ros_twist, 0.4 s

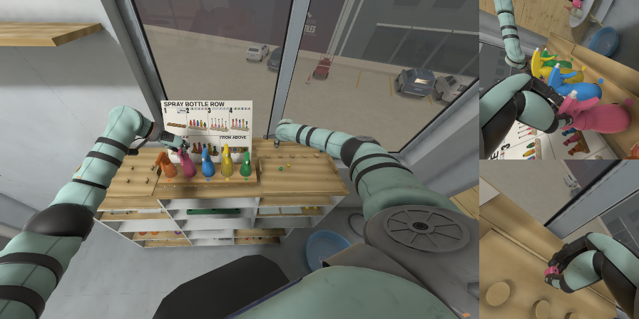R 599 -451 52, 0 -2 -100, 83 -55 1, 8, tips 13 28 104, 21 49 106, 5 49 105. L 578 15 190, 32 -12 -94, 37 93 0, 7, tips 12 -28 104, 17 -46 105, 0 -47 105. Base. Head -21 46. Camera 90 -31 632, 62 -25 -74, -36 -93 1

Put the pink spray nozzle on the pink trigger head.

right_twist: {linear: {x: -0.188, y: 0.103, z: 0.052}, angular: {x: -0.20, y: -0.06, z: 0.16}}
right_gripper: {position: 0.000}
right_thumb: {thumb_x: 0.000, thumb_y: 0.011, thumb_z: -0.005}
right_index: {index_x: -0.003, index_y: -0.005, index_z: -0.004}
right_middle: {middle_x: 0.000, middle_y: -0.006, middle_z: -0.002}
left_twist: {linear: {x: 0.000, y: 0.001, z: 0.000}, angular: {x: 0.00, y: 0.00, z: 0.00}}
left_gripper: {position: 0.000}
left_thumb: {thumb_x: 0.000, thumb_y: 0.000, thumb_z: 0.000}
left_index: {index_x: 0.000, index_y: 0.000, index_z: 0.000}
left_middle: {middle_x: 0.000, middle_y: 0.000, middle_z: 0.000}
cmd_vel: {linear: {x: 0.000, y: 0.000}, angular: {z: 0.000}}
head: {pan: 0.00, tilt: 0.00}
